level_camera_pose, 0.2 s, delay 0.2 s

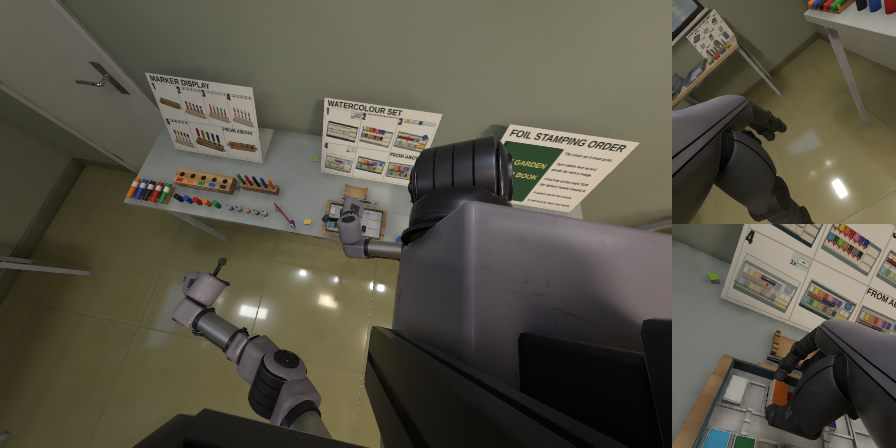R 33 852 339, -18 97 15, 37 -8 93, 14, tips 15 26 124, 22 66 125, 5 45 63, -12 42 56, -28 40 51. L -449 828 59, 0 100 0, 98 0 -19, 96, tips 15 12 123, 26 -105 124, 5 -106 125, -16 -106 122, -40 -102 103. Base. Camera 887, 0 95 31, 100 0 0
R508713335482597515537492593014t500500500i500500500m500500500r500500500l500500500 L388707265500600500598500481096t500500500i500500500m500500500r500500500l500500500 B500500500

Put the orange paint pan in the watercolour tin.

R509715334484598514537493593000t502511498i499489497r500500501l500500501
